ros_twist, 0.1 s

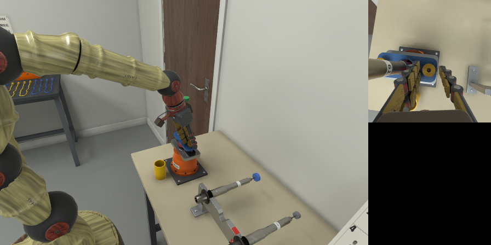R 529 59 1014, 34 1 -94, 4 -100 0, 40. Camera 130 -501 1506, 47 72 -51, 84 -54 2

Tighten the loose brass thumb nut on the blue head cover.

twist: {linear: {x: 0.005, y: -0.010, z: -0.004}, angular: {x: 0.00, y: 0.01, z: 1.45}}
gripper: {position: 0.033}
